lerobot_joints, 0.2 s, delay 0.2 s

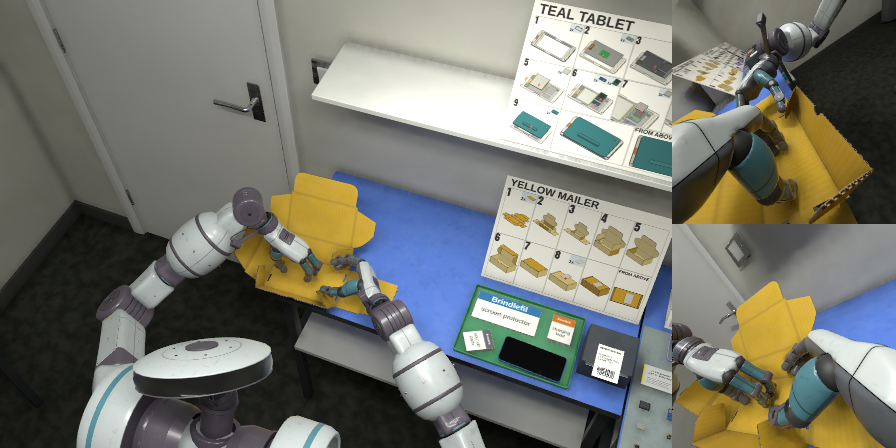R joints 64 44 -35 121 55 -40 75, 703 -20 850, 1 91 -42, 100 -1 0, 67, tips 22 18 154, 29 105 155, 6 106 154. L joints 87 35 -39 103 86 -90 -39, 707 91 823, 0 0 -100, 1 100 0, 52, tips 21 -22 153, 30 -94 154, 6 -94 154. Torso joints 280. Base. Camera -277 -493 2487, 56 25 -79, 34 -94 -6
{"right_j1.pos": 64.4, "right_j2.pos": 44.5, "right_j3.pos": -35.5, "right_j4.pos": 121.5, "right_j5.pos": 55.2, "right_j6.pos": -40.4, "right_j7.pos": 75.2, "right_grip.pos": 57, "right_thumb_x.pos": 22.0, "right_thumb_y.pos": 17.8, "right_thumb_z.pos": 154.0, "right_index_x.pos": 29.3, "right_index_y.pos": 105.4, "right_index_z.pos": 155.3, "right_middle_x.pos": 5.9, "right_middle_y.pos": 105.8, "right_middle_z.pos": 154.4, "left_j1.pos": 86.7, "left_j2.pos": 35.3, "left_j3.pos": -39.2, "left_j4.pos": 102.5, "left_j5.pos": 86.4, "left_j6.pos": -89.7, "left_j7.pos": -38.8, "left_grip.pos": 44, "left_thumb_x.pos": 21.4, "left_thumb_y.pos": -21.7, "left_thumb_z.pos": 152.9, "left_index_x.pos": 29.7, "left_index_y.pos": -94.2, "left_index_z.pos": 154.4, "left_middle_x.pos": 6.3, "left_middle_y.pos": -94.1, "left_middle_z.pos": 154.5, "t1.pos": 280.0, "forward.pos": 0.0, "left.pos": 0.0, "turn_left.pos": 0.0}

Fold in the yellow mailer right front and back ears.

{"right_j1.pos": 64.5, "right_j2.pos": 43.9, "right_j3.pos": -35.7, "right_j4.pos": 121.2, "right_j5.pos": 54.8, "right_j6.pos": -40.5, "right_j7.pos": 75.3, "right_grip.pos": 65, "right_thumb_x.pos": 21.9, "right_thumb_y.pos": 9.7, "right_thumb_z.pos": 153.4, "right_index_x.pos": 29.3, "right_index_y.pos": 107.3, "right_index_z.pos": 155.2, "right_middle_x.pos": 6.0, "right_middle_y.pos": 109.5, "right_middle_z.pos": 154.2, "left_j1.pos": 85.9, "left_j2.pos": 35.4, "left_j3.pos": -39.1, "left_j4.pos": 102.4, "left_j5.pos": 86.4, "left_j6.pos": -89.0, "left_j7.pos": -39.3, "left_grip.pos": 44, "left_thumb_x.pos": 23.3, "left_thumb_y.pos": -21.8, "left_thumb_z.pos": 153.2, "left_index_x.pos": 30.2, "left_index_y.pos": -95.1, "left_index_z.pos": 155.0, "left_middle_x.pos": 6.3, "left_middle_y.pos": -94.1, "left_middle_z.pos": 154.5, "t1.pos": 279.7, "forward.pos": 0.0, "left.pos": -0.1, "turn_left.pos": 0.0}
